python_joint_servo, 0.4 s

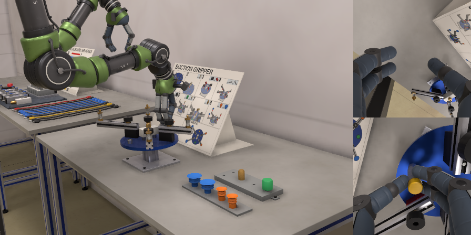R joints -23 2 95 14 -62 156, 492 -20 131, -2 -3 -100, -71 -70 4, 4, tips 0 -11 143, 12 8 146, -12 12 146. L joints 30 4 131 39 -111 137, 430 347 346, 0 0 -100, 81 -58 0, 40, tips 0 29 146, 12 -28 147, -12 -28 147. Torso joints 833. Base. Camera 76 -1347 490, 31 92 -25, 94 -33 -5
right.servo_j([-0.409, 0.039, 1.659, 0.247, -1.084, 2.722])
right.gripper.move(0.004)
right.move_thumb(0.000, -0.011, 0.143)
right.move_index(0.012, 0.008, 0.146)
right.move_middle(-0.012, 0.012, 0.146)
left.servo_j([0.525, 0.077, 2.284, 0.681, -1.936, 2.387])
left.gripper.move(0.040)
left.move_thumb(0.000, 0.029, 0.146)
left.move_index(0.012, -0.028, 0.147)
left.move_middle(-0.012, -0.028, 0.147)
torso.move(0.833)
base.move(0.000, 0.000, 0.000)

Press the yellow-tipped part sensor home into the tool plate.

right.servo_j([-0.410, 0.036, 1.690, 0.244, -1.108, 2.728])
right.gripper.move(0.010)
right.move_thumb(0.000, -0.015, 0.144)
right.move_index(0.012, 0.012, 0.146)
right.move_middle(-0.012, 0.016, 0.146)
left.servo_j([0.526, 0.075, 2.284, 0.681, -1.935, 2.386])
left.gripper.move(0.041)
left.move_thumb(0.000, 0.030, 0.146)
left.move_middle(-0.012, -0.029, 0.147)
